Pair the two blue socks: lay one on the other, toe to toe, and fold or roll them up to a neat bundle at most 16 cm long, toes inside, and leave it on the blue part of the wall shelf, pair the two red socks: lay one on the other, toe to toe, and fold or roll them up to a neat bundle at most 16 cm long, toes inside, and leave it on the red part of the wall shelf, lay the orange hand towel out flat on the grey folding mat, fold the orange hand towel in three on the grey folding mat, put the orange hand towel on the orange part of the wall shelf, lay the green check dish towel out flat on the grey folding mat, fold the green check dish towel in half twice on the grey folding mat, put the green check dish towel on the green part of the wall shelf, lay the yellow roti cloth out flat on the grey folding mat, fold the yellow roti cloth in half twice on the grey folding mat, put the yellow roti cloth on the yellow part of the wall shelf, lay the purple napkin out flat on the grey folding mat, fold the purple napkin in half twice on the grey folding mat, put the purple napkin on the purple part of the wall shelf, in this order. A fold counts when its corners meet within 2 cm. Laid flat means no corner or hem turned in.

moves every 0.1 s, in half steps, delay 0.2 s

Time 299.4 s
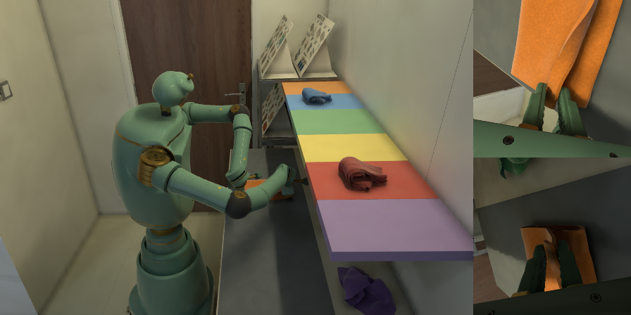C529 R549715573518575564508564424016e495666482 L495715570501581559503559419016e498637600

R500496466482502498504 L498498470476500500504e510512525
R499494471482502498500 L499496474476500500500
R499492481480504497500 L498494484476500500500
R496490488478504496500 L499490491478500501500
R494484492477502499507 L501482494478500501507
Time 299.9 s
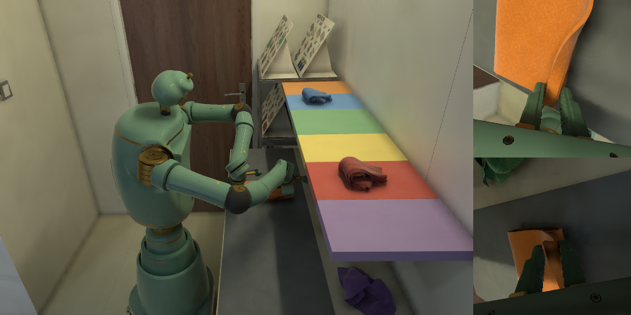C529 R549714566521584550507549413020e495659480 L495714563501592539502539408020e500639608

R494478492479502498500 L499476496480500500500
R495474494480504497500 L499474498483500500500
R494476495482502498500 L499476498484500502500
R495478496484502499500 L500478500486500501500
R496486498490502500500 L500486500
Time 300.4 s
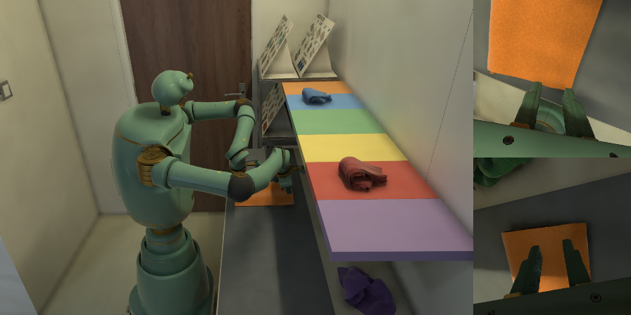C529 R548709564524591534506534406027e497649484 L495708562501597524502524403027e503637618

R497496500496500501505 L500496500497500500505
L499500498
R500498500500500500497 L499500498500500500497
hold
hold
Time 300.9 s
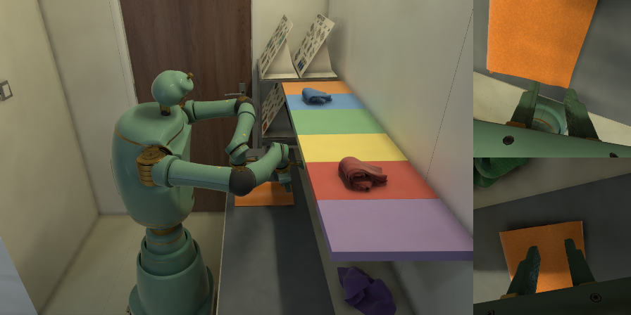C529 R547707564524592529505529404031e498647485 L495707562501598520502520402030e503636620

hold
R497506500505500504523 L505506504507502500523
R493512497509500509540 L510510507516502501540e498508477
R490514497510500510540 L512512506518502502539
R492516499510500510539 L512514506518502502535
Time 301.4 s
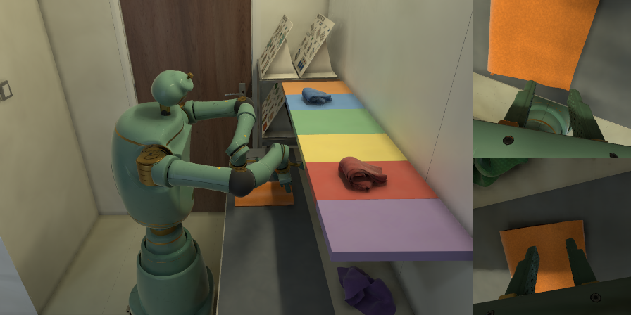C529 R547708564521592532504532405066e498648484 L496708563501597526501526403070e503637618

R494516502511500509500 L509518509519504499500
R496520501510500507500 L503520508519504499500
R497526500508500504500 L500526503513502501500
R498528501507500503500 L498532501507500500500
R498526504506500501500 L500530503506500498500
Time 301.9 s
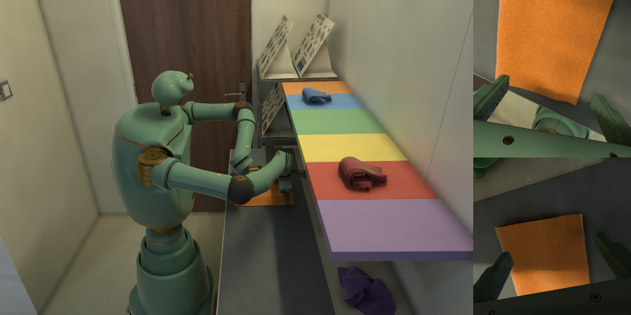C529 R545715563514590542501542409105e497655482 L498715565500591542499542409105e501639609

R495522503504500499500 L501524502504500499500
R496512508504500499500 L500514503503500500500
R498504514 L499504508
R501500526 L500500517
R503500535 L502500523
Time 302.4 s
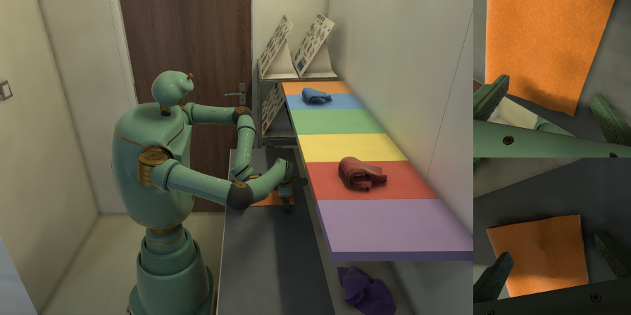C529 R545719565514589544501545411105e496659482 L498719565501589545499545411105e501643607

R503500535 L501500522
R502498530 L500500520
R500496524e506494518 L498498518
R499496523 L497494517
R498494521 L498494514
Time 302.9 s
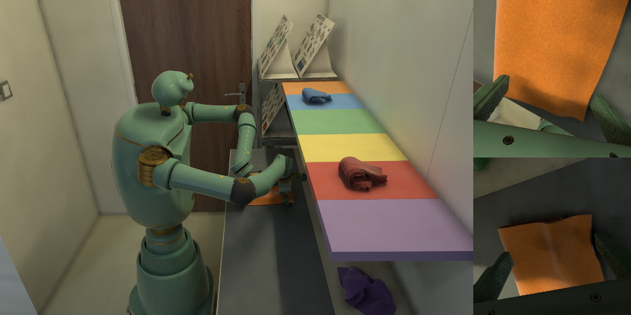C529 R545719573514589544501545410105e498658489 L499719571501589545499545411105e502642612

R499496516 L498496511
R500496510
L500498503
hold
hold
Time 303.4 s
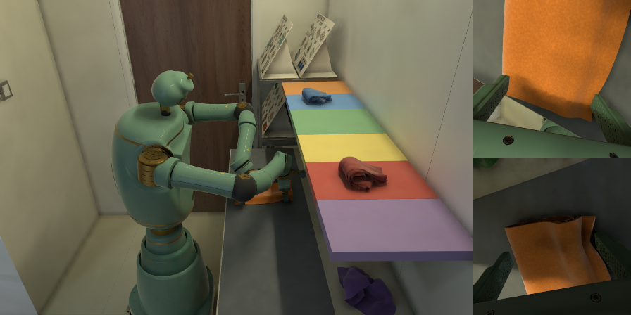C529 R545718577514588544501545411105e499658492 L499718574501589545499545411105e502640614

R498500487 L498502494e500510493
R497502472 L498506487
R499502464 L499504481
R499500461 L499498481
R498496467497500500500 L499494481
R499490474496500501500 L498490484496502501500
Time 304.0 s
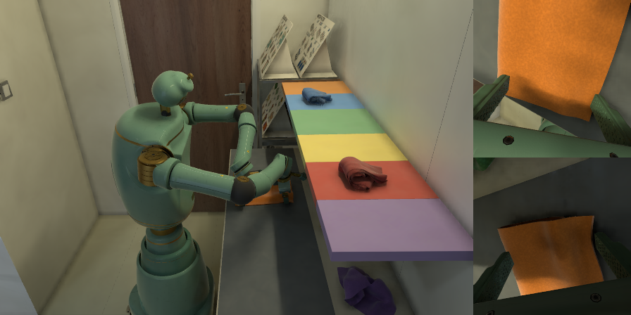C529 R545719571514588545501545411105e497658486 L499719570501589545499545411105e502642611

R500480483491500501500 L498480487490504500500
R501474487486500501494 L499472491487508502494
R500476490484500502500 L499476491484516504500
R501484492482502503500 L499484488483524507494
R503488490482502503494 L498488487483526507500
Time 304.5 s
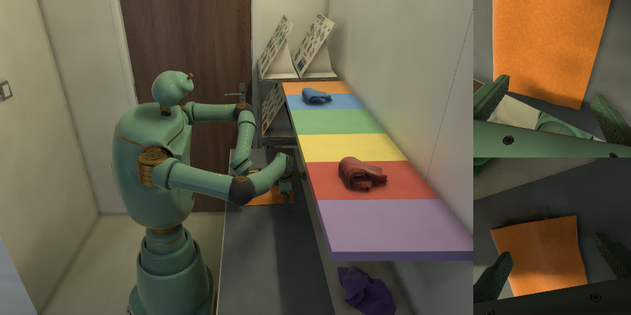C529 R545714565514592537501537407099e498652485 L498714567502593538494538408099e502640615

R505488489482500503500 L496488488483526507494e507524530
R505490489482500503494 L495488489483528507500
R503492493482500503500 L496492491481528508494
R503496493482502503494 L496496491484528509500
R502498496484502502500 L495498494487530507500
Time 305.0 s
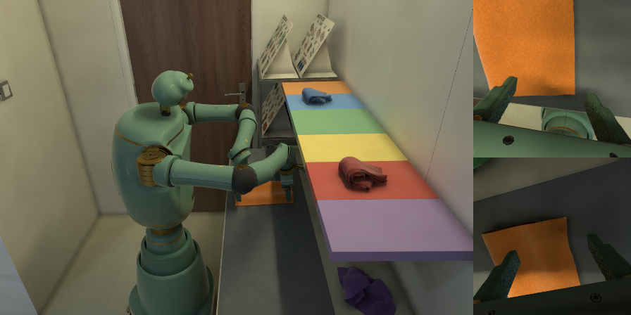C529 R547711562511597521499522402087e500646492 L498711563502598521467520408080e504646623

R500498497490500500500 L497500495491532504500
R499498498496500501494 L497500495495534503494
R499498498496500501500 L498500497497534502500
R500498500494500502500 L498500497497534502500e499524506
L496498498497534502500
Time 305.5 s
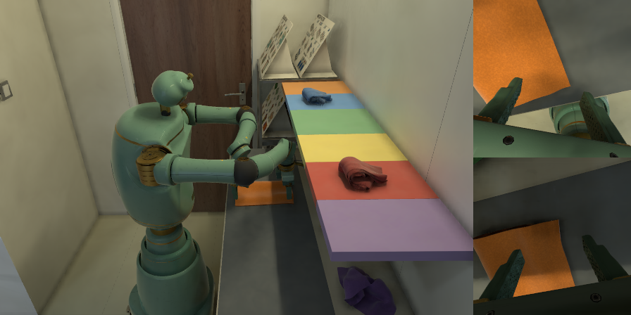C529 R547711561510599511498511401075e501644496 L497711561501599511439510421074e504651627

R499498498496500501493 L496498498497534502494
R499498496496500501500 L498500497497532502500
R499500498496500501500 L498500497497530502500
R500500500496500501500 L498500497496532501500
R500498500496500501496 L497500500496532501495
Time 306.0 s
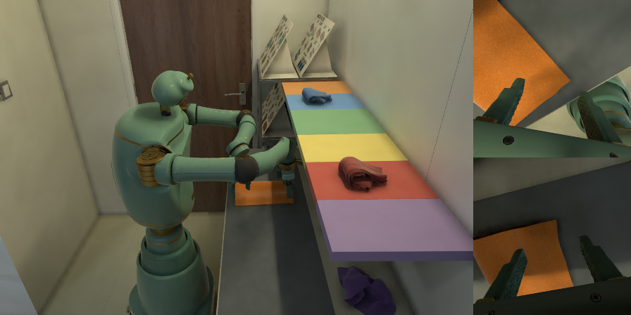C529 R547711561509599506498507400068e501644499 L497711561502600507416505447068e504657628

R499498498497500502500 L497500500497530502500e496524505
R499498498497500502500 L498498497497528502500
R499500498496500501500 L498498497497526502500
R500498500497500500496 L498500497497526502496
R500498500497500500500 L499500498498526501500
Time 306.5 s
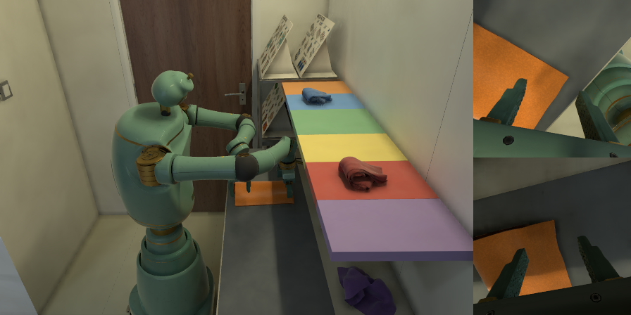C529 R547711560507600503498503400064e501643501 L497711560501600503404502471063e503662630

L499498498498524501500
R497498500496500501500 L497500500497524502500
L497500500497522502500
hold
R499500498500500500503 L500498500500502500503
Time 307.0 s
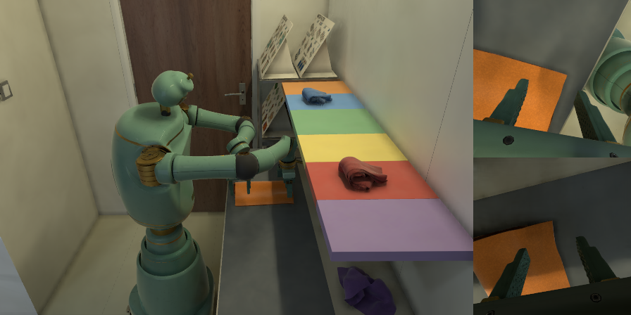C529 R547711560507600500498500400060e502643503 L497711560500600500400500495059e503665631

hold
R498498501500500500495 L498500501500500500495
R498498501
hold
L499498498
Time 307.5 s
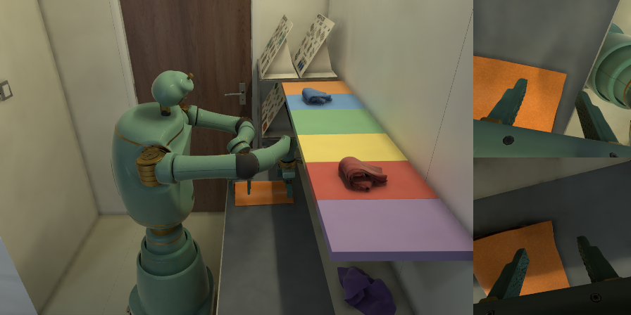C529 R547711560507600500498500400058e502643503 L497711560499600500400499498057e503665631

hold
hold
R500500500500490500500
R500500500500480503500
R500498500500476503500
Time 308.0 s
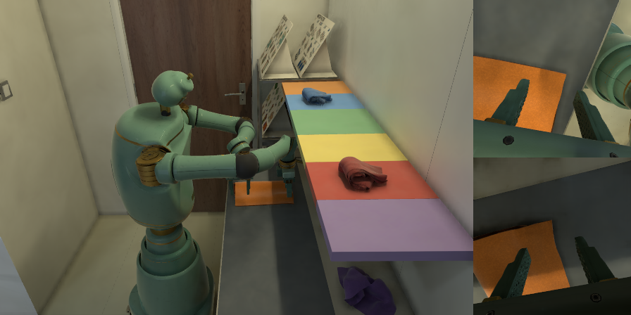C529 R547711560507600500499500400058e502643503 L497711559499600500400499498057e503665631

R500498500498474501500 L498500501
R500500500498472501500 Le497508500
R500502503498470501500
R500502503498468501500
R500502500500468503500
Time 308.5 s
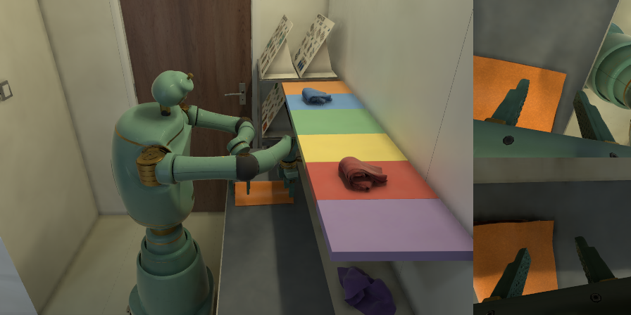C529 R548711560505600500524499403058e502645503 L496711560499600500400499498057e502666631

R500502500500468503500 L500500500
R498502501498468501500
R498502501498466501500
R501502502498464501500 L498500501
R500504500498464501500 L498502501
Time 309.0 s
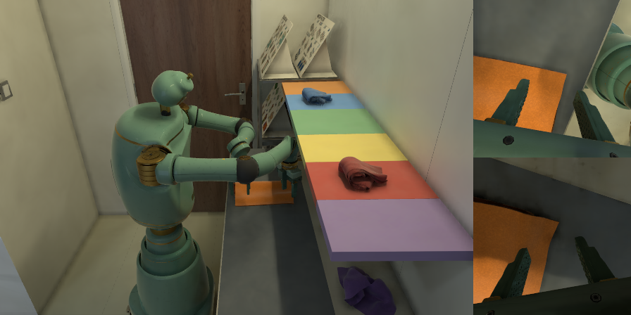C529 R548712560503600500553499415058e502648504 L497711560499600500400499498057e502666631

R498504501500464503500
R500502500500464503500 L500500500
R500504500498464501500 L500502500
R500504503498464501500
R500504500498466501500e501502504 L498504501499500498500
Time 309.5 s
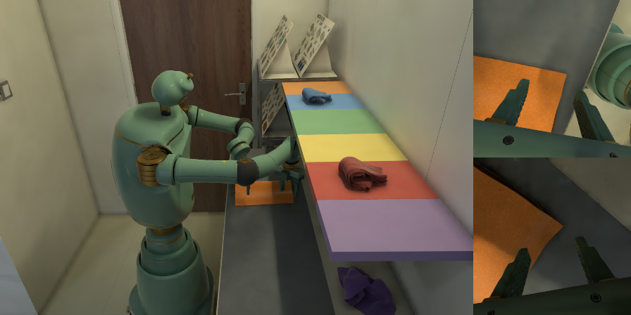C529 R548713560500600500582500442058e502651505 L497712560499600500400499498057e502667631

R500504500501466502500 L500506500
R500504503501466502500 L502508499500500497500
R498506501500468500500 L499510498
R497510502500468500500 L497514500
R498512504500468500500 L499516498
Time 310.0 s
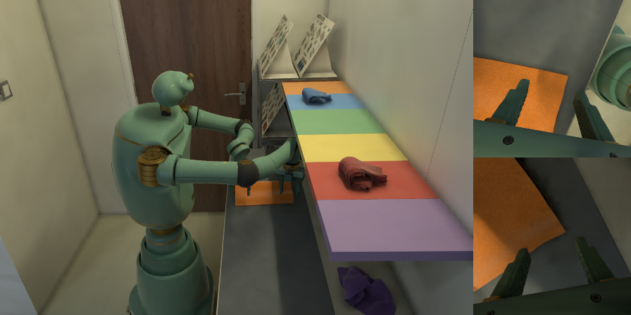C529 R548714560499600500595501469058e502653506 L497713560501600500400501498057e502669631

R500512503500472500500 L499516498
R500514500501478502500 L497518500500500497500
R499516498501482502500 L497522500
R499524498500490503500 L500528500499500498500
R498532501 L500530500500500497500
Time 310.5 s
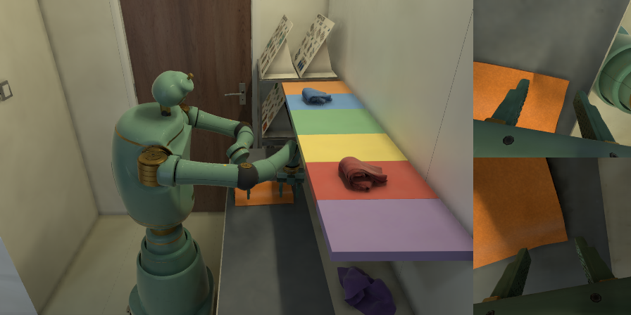C529 R548718561498600500600502495058e501657507 L497718559502600500400502498057e501672631

R498522501 L500520500500500497500
hold
hold
L498498501
hold
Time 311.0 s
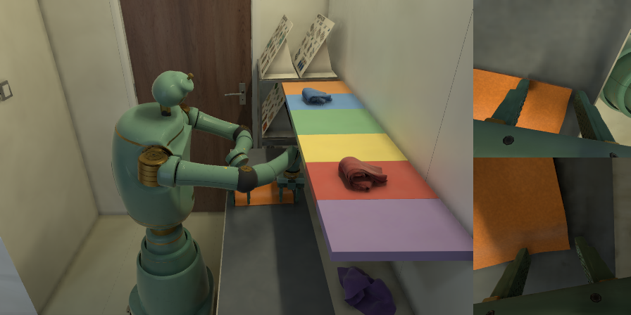C529 R548723561497600500600503498058e501660509 L497724559503600500400503498057e499676631

hold
R498500501 L498500501
R498504501 L498504501
R500506500 L500506500
R500506500 L500506500
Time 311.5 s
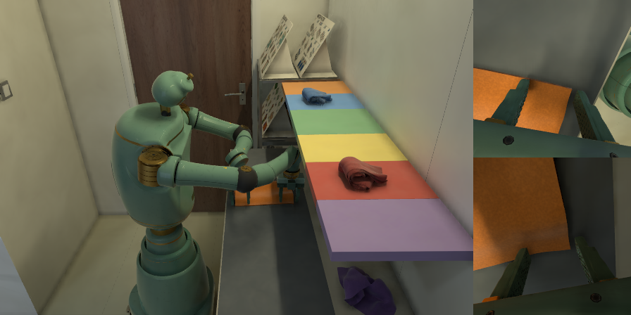C529 R548724561497600500600503498058e501660509 L497724559503600500400503498057e499676631

R498506501 L499504498
R497506500 L500504500
R499506498 L500504500
R499506498 L498506501
R500506500 L497506500
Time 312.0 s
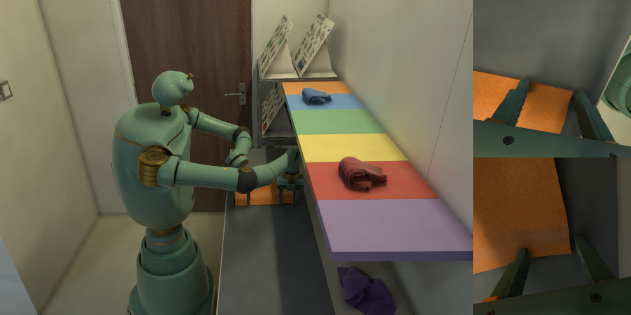C529 R548726561497600500600503498058e501661509 L497726559503600500400503498057e499677631

R500506500 L500506500
R497506500500500500494 L502506499500500500494
R496506501 L503506500500500500493
R494504499499500498494 L504506499500500503494
R494506499 L506504501
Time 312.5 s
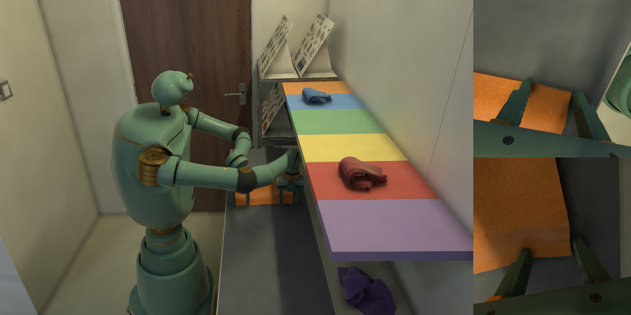C529 R548726561496600500600504498052e501662509 L497726559504600500400504498051e499678631

R494506499500500500494 L506504501500500500494
R494506499500500500500 L507506500500500500500
R494506499499500498494 L506506501500500503494
R493506500 L506506501
R494506499500500500494 L504506502501500502494
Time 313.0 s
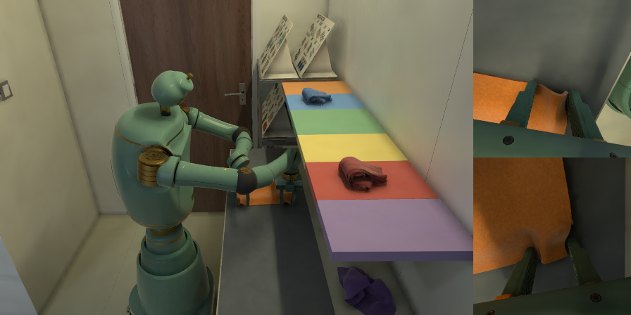C529 R546726561497600500600503498034e501662508 L499726559504600500400504498034e499678631

R494506499 L506506501
R496506498499500498494 L504506499500500503494
R494506499 L506504501
R494506499500500500494 L504506502500500500494
R493506497500500500500 L506506501500500500500
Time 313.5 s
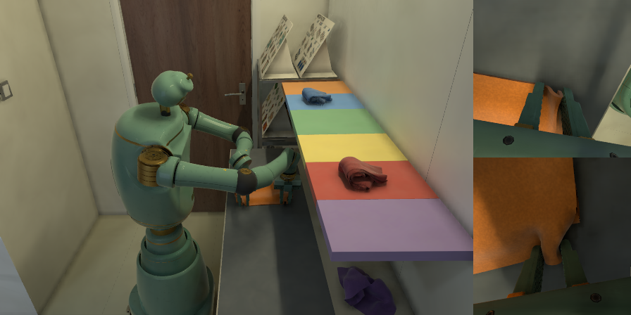C529 R545726561497600500600503498023e501662506 L500726559504600500400504498022e499678631

R494506499499500498494 L504506499500500503494
R494506499 L506506501
R497506500500500500495 L503506500501500502497
R497506500
R499506498500500500497 L500506500500500500497
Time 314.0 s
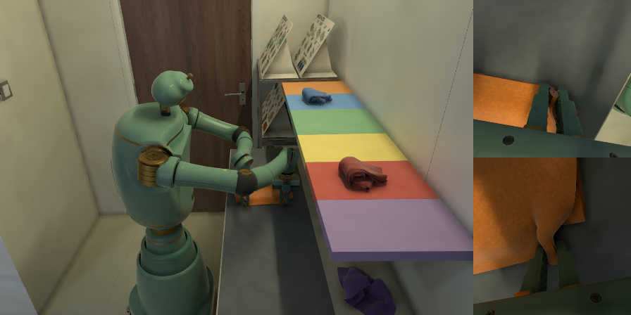C529 R543726561497600500600503498009e501661505 L502726559504600500400504498006e499677631

hold
R502506499500500500497
hold
hold
L498506501500498503504
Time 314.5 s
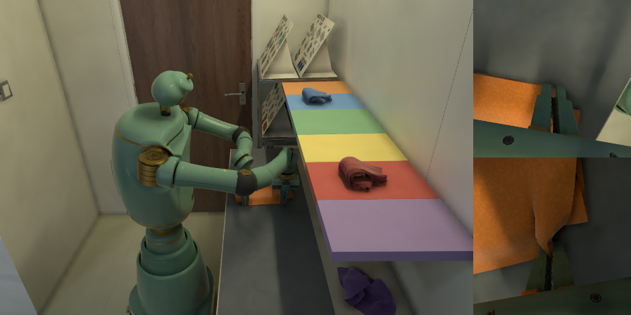C529 R543726561496600500600504498005e501662505 L502726559504600500400504498005e499677631

hold
R504496499499502496504 L496496501
R510480500499502491500 L494480502500500500500
R511464505502500489500 L494464505502500499500
R505454511505500487500 L493452510505500497500
R504448519508500484500 L493448517508500494500
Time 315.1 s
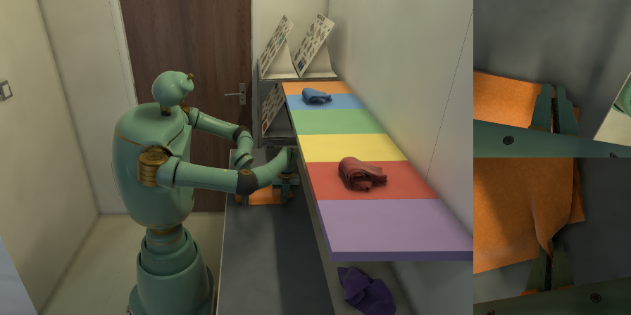C529 R544723561500600500600500498005e501659504 L502723560504600500400504497005e500674632

R507444527511502485500 L493448525513500493500
R506446533514502485500 L493450532514500492500
R505450538516500484500 L494452539514500492500e509438509
R504454544511500485500 L493454545513498493500
R503458545506502488500 L495460548508498497500
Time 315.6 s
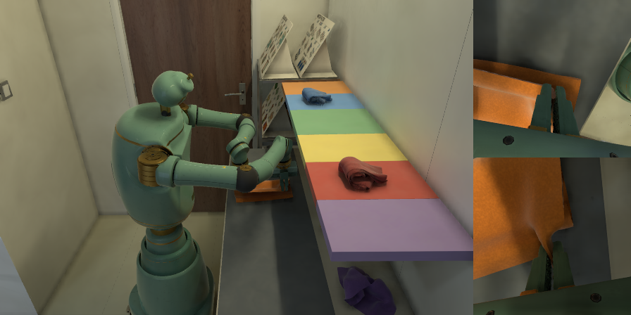C529 R544710568512599510599489497005e501654501 L502709567513599509401513498005e504657633

R502464548505502489500 L497466547504500499500
R503468549503500490500 L498468548504500499500
R506472550503500490500 L496472550503500498500e493476542
R505478551503502490500 L496476550503500498500
R505484551501502492500 L496482550503500498500
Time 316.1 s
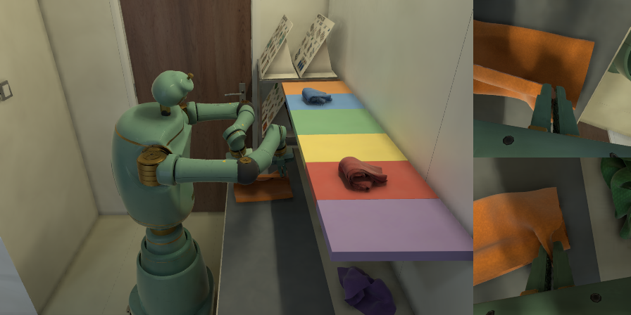C529 R544700581520597515598481496005e502649510 L502699580518597515402518499005e503647644

R505488545501500492500 L498486548
R506492533 L498490536503498500500
R503496515 L496494515
R504496502
hold
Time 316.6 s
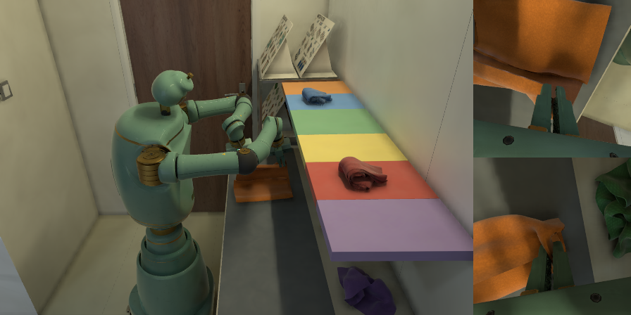C529 R545697593524596516597477496005e501648519 L503695591520597516402520499005e501643654

hold
hold
hold
hold
R501504484499502498500 L497502485497500502500
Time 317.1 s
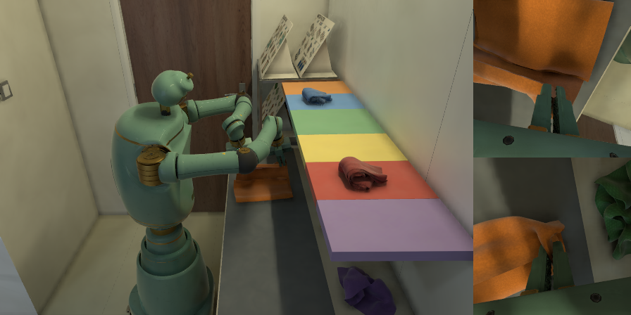C529 R545697593524596516597477496005e501648519 L503695591520597517402520499005e501643653

R499508471497502502500 L498506470496500505500e508518477
R497512465495500503500 L499510461495500506500
R498514462495500503500 L501514460495500506500
R496518461495500506500 L498520460495500506500
R495524459494500512500 L495526455495500506500
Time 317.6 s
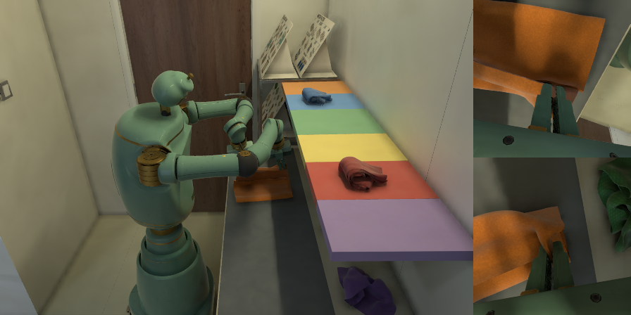C529 R544699586521597513598479496005e502649513 L503698584516598514401516498005e503647648

R498530462494500512500 L495532455493502507500
R499532464494500512500 L495538459493502507500e499552474
R499532471494500512500 L496540466491500509500
R500532476493500510500 L492540471490500510500
R498536480490500510500 L494538475490500510500
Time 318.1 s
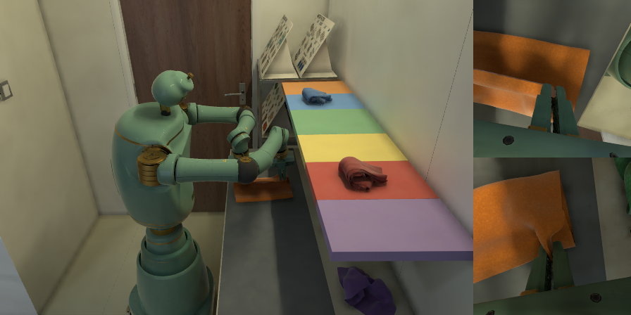C529 R543709576509599507600491497005e502652509 L502708572507599507400508498005e503658640

R498534480490500510500 L498536480491500511500
R499532481491502509500 L497536482493500510500
R499530486495500506500 L498534484493500507500
R500518493498500504500 L500520490494500505500
L498506497497500502500
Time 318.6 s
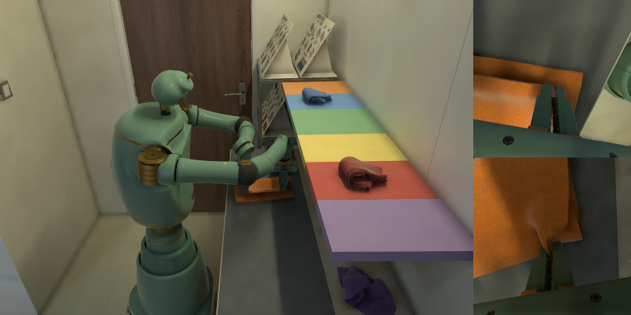C529 R543717571502600500600498498005e501657512 L502717568500600501400500497005e501670639

hold
L497498500
hold
R502498499500500500514 L497500500501500502515
R507498500500500500512 L493498500500500500512
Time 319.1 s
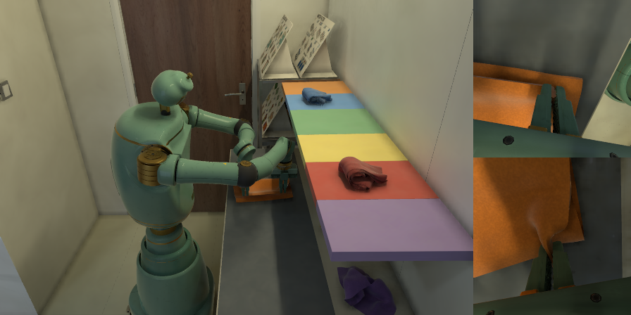C529 R543718571501600500600499497005e501657512 L502718567499600500400499497005e500671639

R512496499500500500517 L487496502500500500517e501506502
R514496499 L482496503
R517496500499500498533 L481498501500500500537
R519496499 L481496501
R520498498499500496510 L478496501500500500509
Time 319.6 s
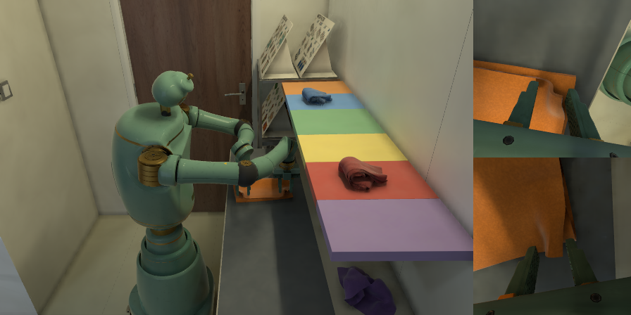C529 R547717570501600499600499497055e501657514 L499718568499600500400499498056e501671639

R518496497500500493500 L483496500
R512494499500500490500 L490494500
R504488499500500490500 L494488502
R500484500501500492500 L496484501
R500482500500500490500 L498482501
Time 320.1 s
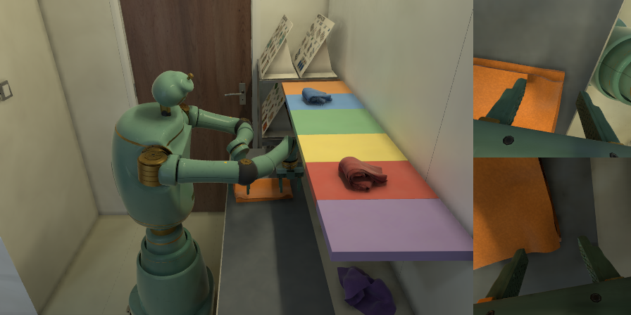C529 R551716570507600499600493497065e501656514 L495716568499600500400499498065e501669639

R498480501499500491504 L500480500500500500504
R498476501500500493500 L499478498
R500474500500500493500 L498476497
R499474498500500493500e501478492 L496476498
R497476500501500494500 L498478501
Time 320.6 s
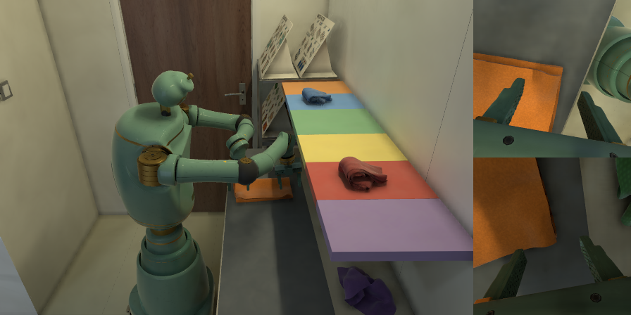C529 R551710570516599499599484497069e502653511 L495710568499600500400499497069e502664639

L498486501
R498496501500500500504 L500496500500500500504
hold
R499498498500500500497
L498498501500500500497
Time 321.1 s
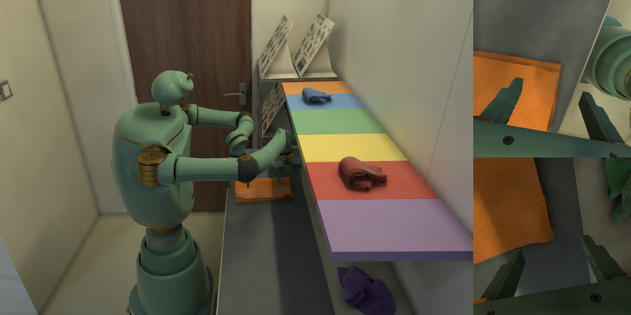C529 R551707570518598499598482497073e502650510 L495708568499600500400499498073e503662639

hold
hold
hold
B497499500
B487495500
L496498498 B475489501
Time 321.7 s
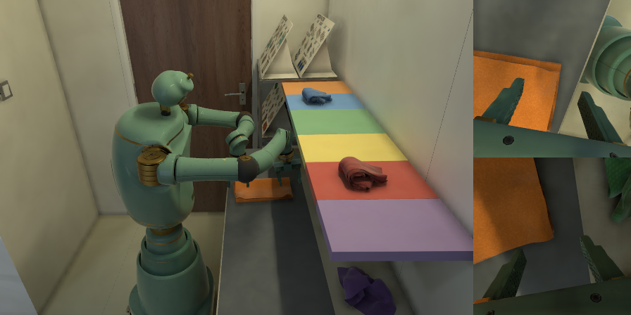C529 R551707570518598499598482497070e501650509 L495707568499600500400499498070e502662639

R492494499 B463484501
B454481502
B449479501
B447478501
B448479501
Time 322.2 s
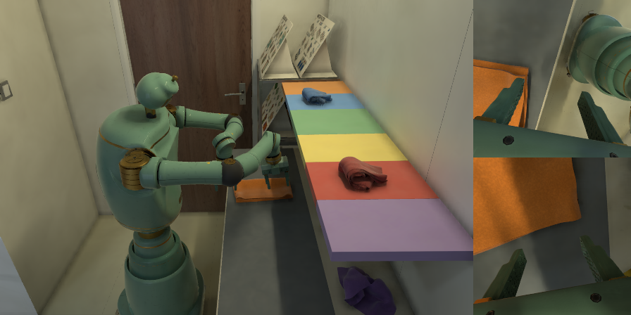C529 R532707563518598499598482498070e480650501 L476707561499600500400499497070e481662631

B453481501
B461484501
B472489501
B486494500
hold
